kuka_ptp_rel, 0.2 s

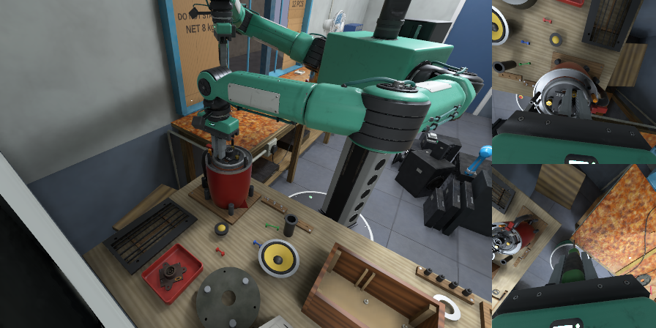R joints 115 57 -88 110 111 -107 -109, 499 -296 402, 0 0 -100, -26 -97 0, 29. L joints 97 14 -96 79 -83 86 -86, 639 -5 216, 0 0 -100, 48 -88 0, 9. Torso joints 601. Base. Camera 837 516 602, -39 -69 -61, -88 46 4

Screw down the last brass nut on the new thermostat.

R: GRIP(0.0)
L: PTP_REL {A1 -0.60, A2 0.19, A3 0.89, A4 0.23, A5 -0.87, A6 0.60, A7 -21.74}
L: GRIP(0.3)
